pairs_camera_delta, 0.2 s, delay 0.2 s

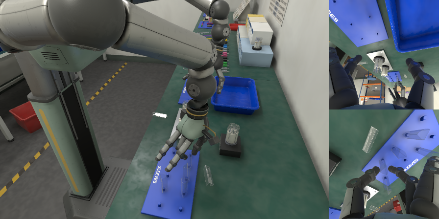R 79 137 658, -6 85 53, -83 25 -50, 19, tips 0 -20 145, 23 99 133, 0 17 147, -23 103 129. L 184 -103 931, -20 93 30, 80 33 -50, 105, tips 0 62 145, 23 -102 129, 0 -61 147, -23 -102 129. Base. Camera 568, -3 -81 -58

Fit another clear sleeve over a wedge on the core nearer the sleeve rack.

R: grip=-19 thumb thumb_x=+0 thumb_y=+3 thumb_z=-1 index index_x=+0 index_y=+2 index_z=-2 middle middle_x=+0 middle_y=-6 middle_z=-1 ring ring_x=+0 ring_y=-3 ring_z=+3 | L: position x=+0 y=+0 z=+0 grip=+1 thumb thumb_x=+0 thumb_y=+0 thumb_z=+0 index index_x=+0 index_y=+0 index_z=+0 middle middle_x=+0 middle_y=-1 middle_z=+0 ring ring_x=+0 ring_y=+0 ring_z=+0 | base forward=+0 left=+0 turn_left=+0.0
